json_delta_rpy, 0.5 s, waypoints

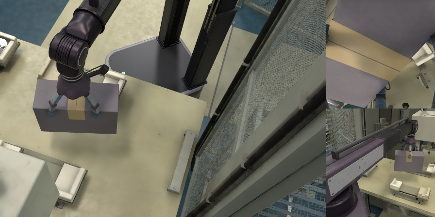R 667 534 266, 1 0 -100, 46 89 0, 128, tips 0 -74 147, 59 35 149, -64 37 148. Camera 794 1042 1190, -33 -37 -87, -87 47 14

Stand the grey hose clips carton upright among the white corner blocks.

{"arm": {"position": {"x": 65.4, "y": -48.8, "z": 0.9}, "rotation": {"roll": -0.2, "pitch": -0.3, "yaw": -17.8}, "grip": 0.80, "thumb": {"thumb_x": 0.0, "thumb_y": 17.4, "thumb_z": 2.4}, "index": {"index_x": -5.0, "index_y": -15.9, "index_z": 1.0}, "middle": {"middle_x": -0.7, "middle_y": -7.8, "middle_z": 0.5}}}
